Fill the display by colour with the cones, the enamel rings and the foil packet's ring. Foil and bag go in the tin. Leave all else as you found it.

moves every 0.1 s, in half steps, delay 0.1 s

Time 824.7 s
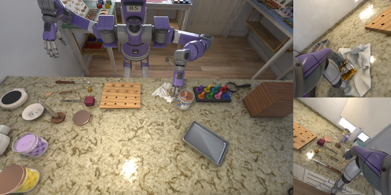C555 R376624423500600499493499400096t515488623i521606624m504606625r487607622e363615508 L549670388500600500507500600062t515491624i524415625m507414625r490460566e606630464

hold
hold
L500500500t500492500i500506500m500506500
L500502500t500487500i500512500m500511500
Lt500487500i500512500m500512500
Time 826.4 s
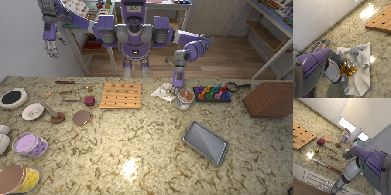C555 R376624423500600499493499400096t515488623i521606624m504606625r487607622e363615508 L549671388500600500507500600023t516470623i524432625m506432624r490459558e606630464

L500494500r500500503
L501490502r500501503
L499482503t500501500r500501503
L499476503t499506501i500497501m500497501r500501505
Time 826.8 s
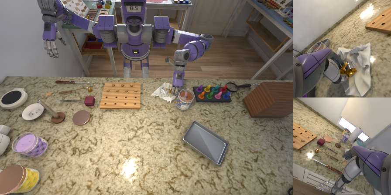C555 R376624423500600499493499400096t515488623i521606624m504606625r487607622e363615508 L549670388500600500507500600025t516471624i524432625m506432624r490459561e606630464

L500470504
L502508499i500498500
hold
L499512498
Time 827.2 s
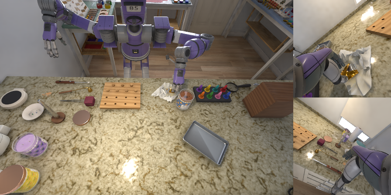C555 R376624423500600499493499400096t515488623i521606624m504606625r487607622e363615508 L549666388500600500507500600032t515477625i524429626m507429625r490460565e606629464

hold
hold
L501488502t500503500i500496500m500497500
L500476504500502500500t500506500i500494500m500494500
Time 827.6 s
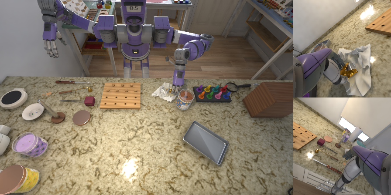C555 R376624423500600499493499400096t515488623i521606624m504606625r487607622e363615508 L549668388500600500507500600033t515477625i524430625m507429625r490460566e606629464

L499468507500508500500
L498466513500514500500
L500470516500516500500
L501478515500516500500
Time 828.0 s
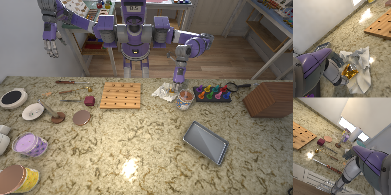C555 R376624423500600499493499400096t515488623i521606624m504606625r487607622e363615508 L549662390500600500512500599044t514483625i524424625m507423625r490460566e607628465

L501488511
hold
hold
hold
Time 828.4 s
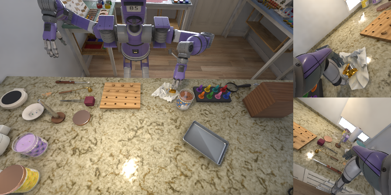C555 R376624423500600499493499400096t515488623i521606624m504606625r487607622e363615508 L549659392500600500519500598045t514483625i524424625m507423625r490460566e607627467

Lt501501500i500498501m500501500
Lt500507501i498491502m499510495
Lt500517501i495481501m498525479
Lt500524499i494479499m499531460
Lt500522497i494482497m501521461
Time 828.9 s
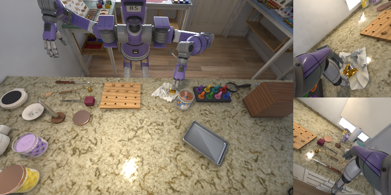C555 R376624423500600499493499400096t515488623i521606624m504606625r487607622e363615508 L549659392500600500519500598053t515494626i521410627m505442613r490460566e607627467

Li496489497m501509473
Lm501502487
Lm500501493
Lm500500496
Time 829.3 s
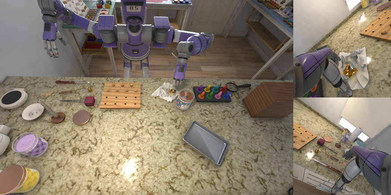C555 R376624423500600499493499400096t515488623i521606624m504606625r487607622e363615508 L549659392500600500519500598070t515511623i516395624m506457577r490460566e607627467

hold
Lt501498501
Lt501488502i500505502
L502502499t500483501i499511501
L503506496500496500500i500511501
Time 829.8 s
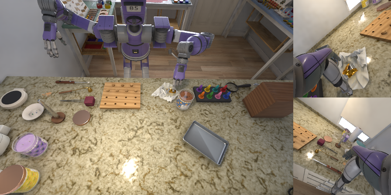C555 R376624423500600499493499400096t515488623i521606624m504606625r487607622e363615508 L549659392500600500519500598063t515505624i515397625m506457574r490460566e607627467

L506510494500490500500t500490500i500512500
L509516491500484500500t500489500i500511500
L512522489500480500500t500492500i500512500
L512524489500480500500t500493500i500510500
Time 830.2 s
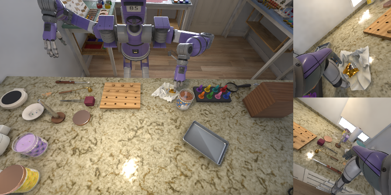C555 R376624423500600499493499400096t515488623i521606624m504606625r487607622e363615508 L551662390500600500510500599040t515490624i515414625m506457574r490460566e607628467

L510526490500484500500i500505500
L507528492500490500500i500503500
L503530494t501490499i501510499m500500498r500500498
L501526497499498498500t500499500i500502500m501500500r500500501
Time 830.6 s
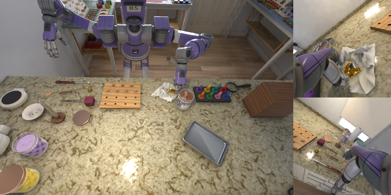C555 R376624423500600499493499400096t515488623i521606624m504606625r487607622e363615508 L553667388500600500500500600031t515485624i515421625m506457574r490460566e607629466

L499518498t500501500i500499500m500500501r500500501
L500510500m500500501
hold
hold
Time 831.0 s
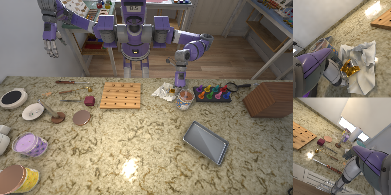C555 R376624423500600499493499400096t515488623i521606624m504606625r487607622e363615508 L553671388500600500500500600030t515484624i515422625m506457574r490460566e607630466

L500500500t500499500
Lt500494500i500505500
hold
Lt500495500
Lt500496500i500505500
Lt500496500
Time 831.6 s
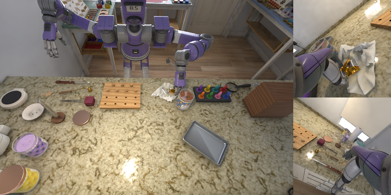C555 R376624423500600499493499400096t515488623i521606624m504606625r487607622e363615508 L553671388500600500500500600023t515479624i515426625m506457574r490460566e607630466

Lt500496500i500505500
Lt500496500i500505500
Lt500496500
Lt500496500i500505500
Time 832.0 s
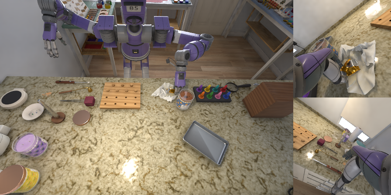C555 R376624423500600499493499400096t515488623i521606624m504606625r487607622e363615508 L553671388500600500500500600016t515475624i516431625m506457574r490460566e607630466

Lt500495500i500505500
Lt500495500i500505500
Lt500496500i500505500
Lt499495500i500505500
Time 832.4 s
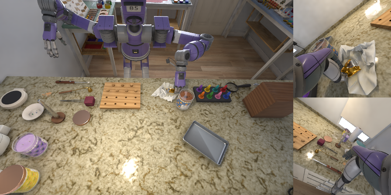C555 R376624423500600499493499400096t515488623i521606624m504606625r487607622e363615508 L553671388500600500500500600008t515470625i516437626m506457574r490460566e607630466

Lt499495500i500506500
Lt500495500i501506500
Lt500495500i501506500
L502498499t500495500i501506500
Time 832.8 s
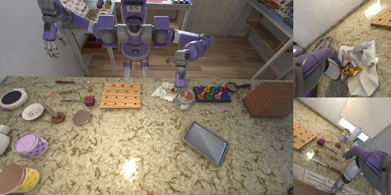C555 R376624423500600499493499400096t515488623i521606624m504606625r487607622e363615508 L553671388500600500500500600000t515464625i516443626m506457574r490460566e607630466

Lt500495500i501506499
Lt500494500i501507498
Lt500493499
Lt500495498i500504499
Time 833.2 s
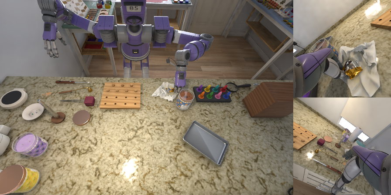C555 R376624423500600499493499400096t515488623i521606624m504606625r487607622e363615508 L553670388500600500500500600000t515462626i517448626m506457574r490460566e607630466

Lt501489496i501509497m500500499r500500499
Lt502485494i502513495m500500497r500500497
L499496503t502483495i503514495
L499492503m500500497r500500497
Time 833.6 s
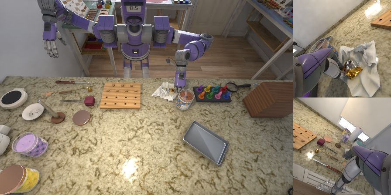C555 R376624423500600499493499400096t515488623i521606624m504606625r487607622e363615508 L553670388500600500500500600000t514462625i517449626m506457573r490460565e607630466

L498488501i502514495m500500497r500500497
L500486500m500500497
L500484500t500484494m500500497r500500497
L502482499m500500497r500500497
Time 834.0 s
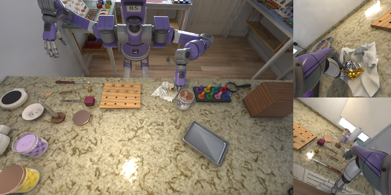C555 R376624423500600499493499400096t515488623i521606624m504606625r487607622e363615508 L553668388500600500500500600000t515461626i518449626m506456569r490460561e607630466

L500486500m500500497
L500494500m500500497r500499497
Lm500500497
Lm500499498
